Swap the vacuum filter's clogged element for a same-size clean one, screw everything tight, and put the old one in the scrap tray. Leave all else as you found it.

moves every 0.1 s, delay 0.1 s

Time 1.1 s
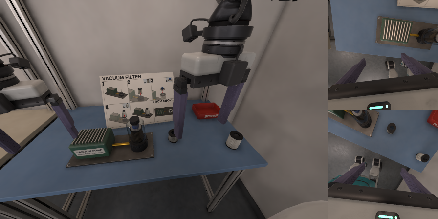C534 R523550303500600500592500538128e595483280 L413565304500600500592500538128e381526242

hold
R500497500 L500497500
R500491500e500491500 L500491500e500491500
R500483500e500482500 L500482500e500482500
R500477500e500478500 L500476500e500477500
R500475500e500478499 L500475500e501477500
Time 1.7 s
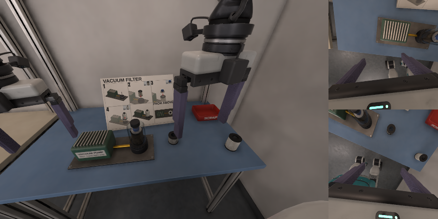C534 R523550303500600500592500538128e595484280 L413565304500600500592500538128e381527242

R500476500e500479499 L500477500e500478500
R500479500e500480500 L500480500e500480500
R500481500e500480501 L500482500e500481500
R500486500e500480502 L500486500e499483499
R500494500e500488501
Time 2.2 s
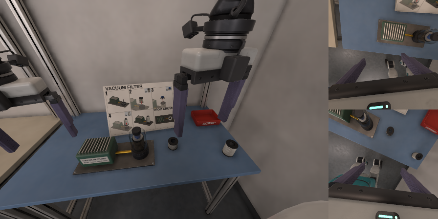C534 R523549303500600500592500538128e595483279 L413564304500600500592500538128e382526242

hold
hold
L500498500
hold
B501500500
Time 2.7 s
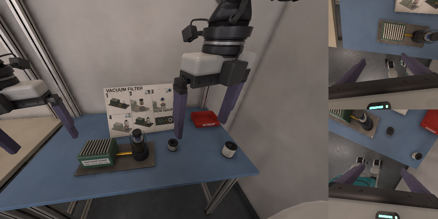C534 R523550303500600500592500538128e595482280 L413565304500600500592500538128e381526242

B509500498
B524500494
B540500490
B549499488
B549499487
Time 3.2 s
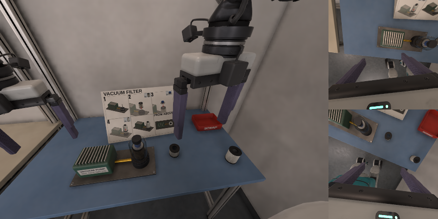C534 R523550303500600500592500538128e596483278 L413565304500600501592500538128e382526239

B542500489
B529500493
hold
hold
hold
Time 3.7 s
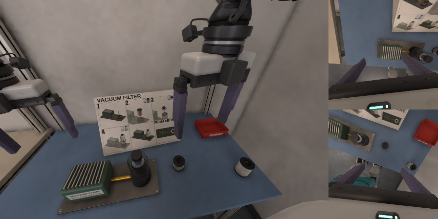C534 R524550302500600499592500538128e595482279 L413566303500600500592500538128e382526241

hold
hold
hold
hold
hold
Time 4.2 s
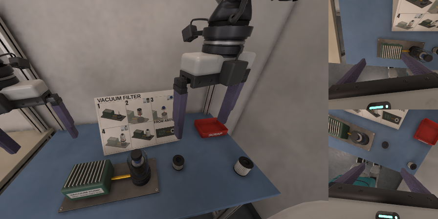C534 R523550303500600500592500538128e595482280 L413565304500600500592500538128e381526242

R501500501500501500500
R503499503500503500500
R506498504501505501500
R509497507502508501500
R512496509502510501500e510502490
